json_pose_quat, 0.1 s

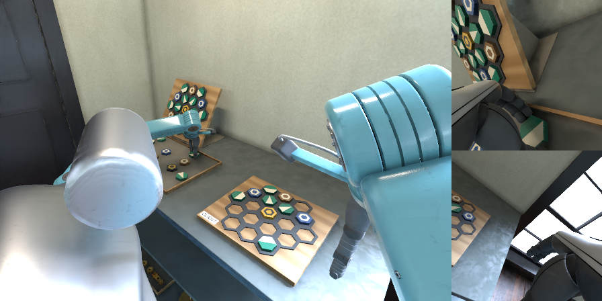R 482 -297 296, 0 0 -100, 100 0 0, 96, tips 15 -12 123, 21 106 124, 4 106 125. L 641 510 24, 0 0 -100, -36 -93 0, 51, tips 15 -14 124, 21 -80 125, 4 -80 125. Base. Camera 199 -374 550, 51 73 -46, 83 -56 3
{"right": {"position": [0.482, -0.297, 0.296], "rotation": [0.000, 0.707, 0.707, 0.000], "gripper": 0.096, "thumb": [0.015, -0.012, 0.123], "index": [0.021, 0.106, 0.124], "middle": [0.004, 0.106, 0.125]}, "left": {"position": [0.641, 0.510, 0.024], "rotation": [0.001, -0.983, 0.183, -0.001], "gripper": 0.051, "thumb": [0.015, -0.014, 0.124], "index": [0.021, -0.080, 0.125], "middle": [0.004, -0.080, 0.125]}, "base": [0.000, 0.000, 0.000]}

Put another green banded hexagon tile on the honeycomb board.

{"left": {"gripper": 0.044, "thumb": [0.015, -0.019, 0.124], "index": [0.021, -0.075, 0.125], "middle": [0.004, -0.075, 0.125]}}
